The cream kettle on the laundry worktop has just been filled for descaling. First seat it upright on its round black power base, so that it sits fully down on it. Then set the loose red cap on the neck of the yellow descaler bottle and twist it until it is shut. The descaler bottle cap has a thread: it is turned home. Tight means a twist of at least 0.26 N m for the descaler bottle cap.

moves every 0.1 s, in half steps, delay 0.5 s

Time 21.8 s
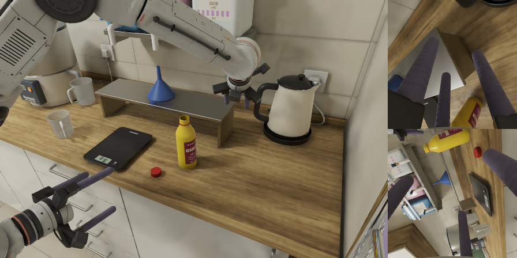C534 R437616364555521581532585457116e385594216 L527604444510580559568538437060e437506380

L395470419467458494500e412462505
L406478428471462498500e426472504
L415486436474466501500e443480477
L418512444474466501500e462490457
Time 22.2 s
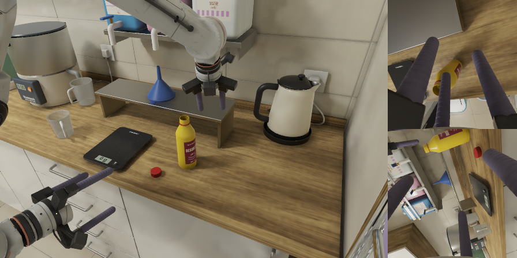C534 R437616363555521581532585457116e385594216 L504597425507592539588513454060e416489378

L415552455474466503500e484498468
L428588475478472503500e521508477
L454612502e567520473
L474624519e591530498
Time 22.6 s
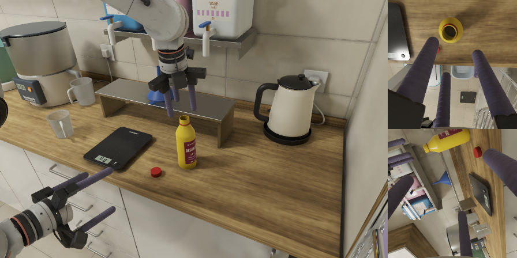C534 R437616364555521581532585457116e385594216 L481591409504598518598499482060e395479379

L481626525e595536534
L483614524e585538549
L484592520e569536549
L487558512
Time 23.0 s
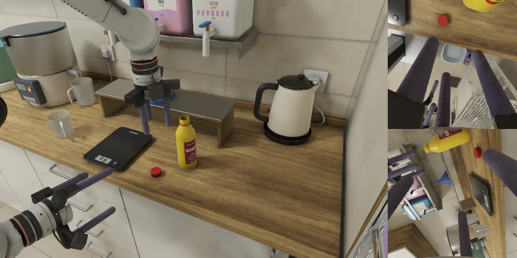C534 R437616363555521581532585457116e385594216 L464602399501600501600499506060e391478371

L492522503
hold
hold
hold
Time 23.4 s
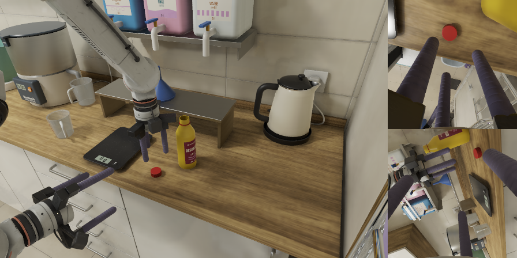C534 R438616364555521581531585457116e385594216 L460630404500600500600500507060e411485376

hold
hold
L500500502
L502500502
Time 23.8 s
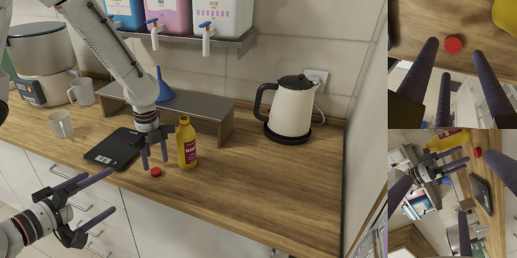C534 R437616364555521581532585457116e385594216 L459637406500600500600500507060e416488381

L500498500
hold
hold
L496518499
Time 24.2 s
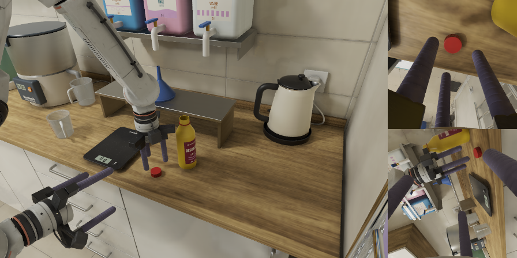C534 R437616364555521581531585457116e385594216 L459637406500600500600500507060e416488381

L496540501
L498548500
L498544500500500502500
L496530499
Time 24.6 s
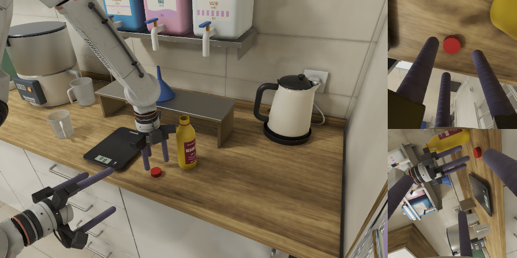C534 R437616364555521581532585457116e385594216 L460638406500600500600500507060e416489381

L496514499
L496502499500500498500
hold
hold
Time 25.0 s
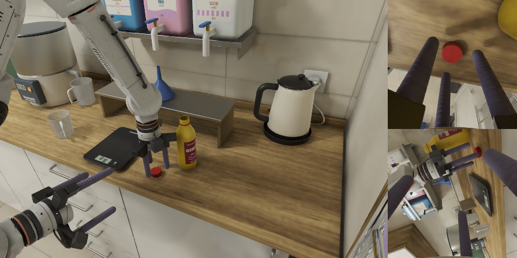C534 R437616364555521581531585457116e385594216 L460647407500600500600500507060e422493384

L498498500500500500460
L498498500500500500460
L498498500500500500460
L498498498500500500460
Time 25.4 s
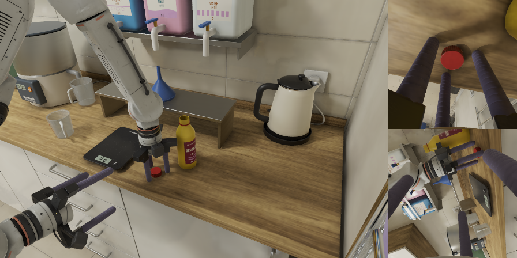C534 R437616363555521581532585457116e385594216 L459650406500600500600500507060e426496386

L496498499500500500490
L498498500500500500490
L498498500500500500490
hold
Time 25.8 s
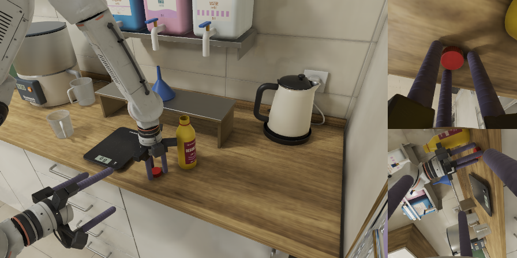C534 R437616364555521581531585457116e385594216 L459650407500600500600500507035e426496386

hold
hold
hold
hold
